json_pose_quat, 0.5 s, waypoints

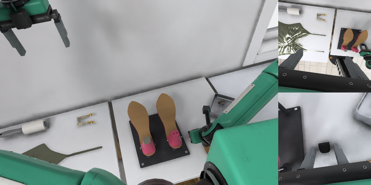R 443 24 821, 56 4 -83, 7 -100 0, 46. L 518 463 1319, 0 0 -100, 0 -100 0, 110. Camera 30 248 1612, 66 -2 -75, -16 -98 -12
{"right": {"position": [0.443, 0.024, 0.821], "rotation": [0.011, -0.956, -0.032, -0.291], "gripper": 0.046}, "left": {"position": [0.518, 0.463, 1.319], "rotation": [0.001, 1.000, 0.001, -0.001], "gripper": 0.110}}

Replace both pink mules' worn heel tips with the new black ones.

{"right": {"position": [0.443, 0.025, 0.824], "rotation": [0.011, -0.956, -0.032, -0.290], "gripper": 0.017}, "left": {"position": [0.518, 0.462, 1.320]}}
